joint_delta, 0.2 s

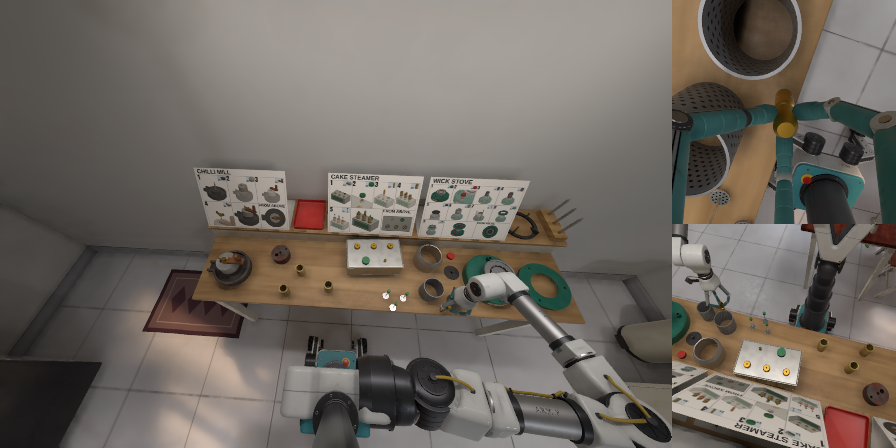R joints 63 101 -81 115 -93 71 28, 310 -474 69, 0 0 -100, -97 23 0, 15, tips 0 -12 198, 12 8 198, -12 7 199. Torso joints 369. Base. Camera 67 -8 1081, 54 3 -84, 5 -100 -1

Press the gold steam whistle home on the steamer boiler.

R510511523512514530499506t500522492i470483486m529482486 B500500500
